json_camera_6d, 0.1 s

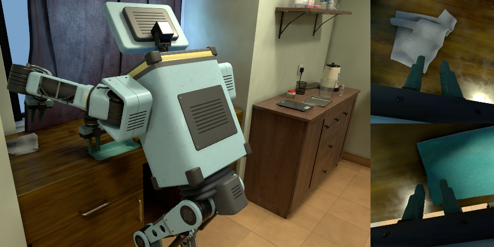R -418 119 1331, -3 93 36, 69 -24 69, 26. L -712 -23 1375, -40 79 45, 66 -9 74, 26. Base. Camera 1399, 4 -93 -36
{"right": {"position": [-0.418, 0.119, 1.331], "rotation": [-0.727, -0.266, 0.633, 0.686, -0.238, 0.688], "gripper": 0.026}, "left": {"position": [-0.712, -0.023, 1.375], "rotation": [-0.630, -0.602, 0.491, 0.663, -0.087, 0.744], "gripper": 0.026}, "base": [0.000, 0.000, 0.000]}

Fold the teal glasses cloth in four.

{"right": {"position": [-0.418, 0.119, 1.331], "rotation": [-0.727, -0.266, 0.633, 0.686, -0.238, 0.688], "gripper": 0.026}, "left": {"position": [-0.727, -0.024, 1.405], "rotation": [-0.618, -0.649, 0.443, 0.650, -0.105, 0.752], "gripper": 0.026}, "base": [0.000, 0.000, 0.000]}
